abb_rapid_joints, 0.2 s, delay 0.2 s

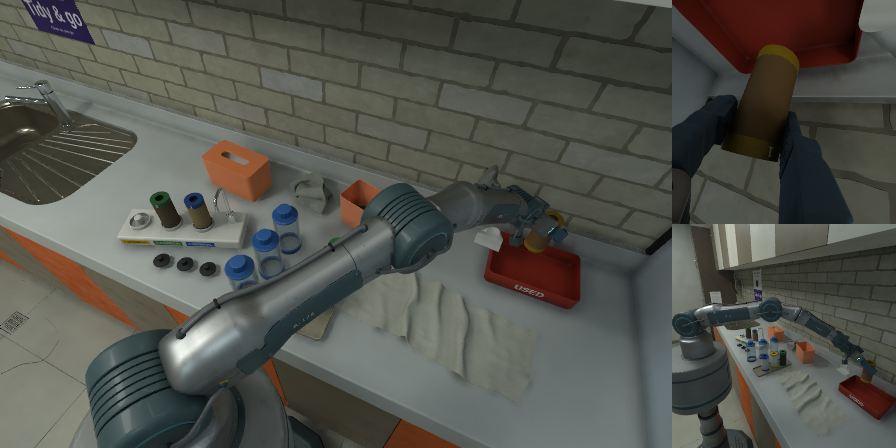R joints 25 74 45 0 11 0, 881 -405 178, 69 -33 -64, 43 90 0, 55. Torso joints 391. Base. Camera 49 -263 901, 56 33 -76, 53 -85 1
MoveAbsJ [25.5,73.9,45.4,0.3,10.5,-0.2], vmax, fine, tool0;
g_MoveTo 54.6;
Set_torso [390.7];
Set_base [0.0,0.0,0.0];

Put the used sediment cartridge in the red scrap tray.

MoveAbsJ [25.5,78.6,41.5,0.1,9.8,0.0], vmax, fine, tool0;
g_MoveTo 45.2;
Set_base [0.1,-0.1,0.0];
